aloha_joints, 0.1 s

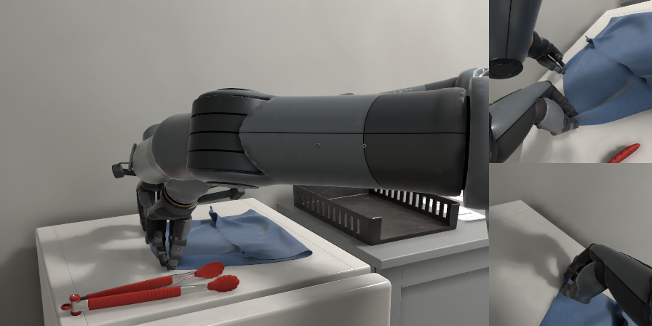R joints 73 34 -79 45 52 -69 86, 785 -295 867, -1 -1 -100, 65 -76 0, 10, tips 17 32 123, 25 58 125, 6 58 125, -13 40 66. L joints 89 19 -92 54 -95 37 -164, 651 -140 868, 10 6 -99, -74 67 -4, 0, tips 16 -37 125, 24 -53 126, 6 -54 125, -13 -40 67. Torso joints 611. Camera 176 709 1257, 35 -91 -21, -93 -36 -2
[1.552, 0.336, -1.602, 0.941, -1.666, 0.651, -2.862, 0.00, 0.016, -0.037, 0.125, 0.024, -0.053, 0.126, 0.006, -0.054, 0.125, -0.013, -0.040, 0.067, 1.281, 0.591, -1.386, 0.779, 0.908, -1.203, 1.504, 0.10, 0.017, 0.032, 0.123, 0.025, 0.058, 0.125, 0.006, 0.058, 0.125, -0.013, 0.040, 0.066, 0.611]

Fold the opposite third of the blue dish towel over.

[1.549, 0.331, -1.601, 0.931, -1.662, 0.651, -2.870, 0.00, 0.017, -0.046, 0.124, 0.024, -0.048, 0.124, 0.006, -0.048, 0.124, -0.013, -0.040, 0.066, 1.281, 0.586, -1.388, 0.770, 0.909, -1.200, 1.501, 0.01, 0.017, 0.035, 0.123, 0.025, 0.053, 0.125, 0.006, 0.053, 0.125, -0.013, 0.041, 0.067, 0.610]
